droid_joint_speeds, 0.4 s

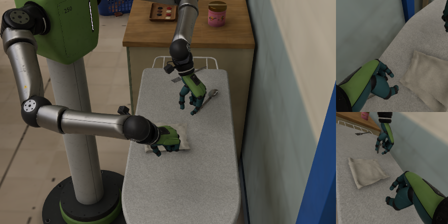R joints 63 36 -52 61 99 -78 -54, 638 -224 966, -10 12 -99, 34 94 8, 11, tips 15 28 124, 15 65 125, 6 43 75, -10 40 66, -21 39 59. L joints 85 24 -97 91 64 -67 79, 584 19 950, -21 -16 -96, -97 -5 22, 15, tips 15 -26 124, 15 -68 126, 6 -44 75, -10 -40 66, -22 -39 59. Camera 1206 -1059 1924, -43 65 -62, 84 54 -1

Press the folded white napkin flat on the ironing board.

[0.00, 0.00, 0.00, 0.00, 0.00, 0.00, 0.00, 0.89, 0.000, 0.000, 0.000, 0.000, 0.000, 0.000, 0.000, 0.000, 0.000, 0.000, 0.000, 0.000, 0.000, 0.000, 0.000, -0.08, -0.12, -0.02, 0.03, -0.12, -0.03, 0.18, 0.85, 0.000, 0.000, 0.000, 0.000, 0.000, 0.000, 0.000, 0.000, 0.000, 0.000, 0.000, 0.000, 0.000, 0.000, 0.000]
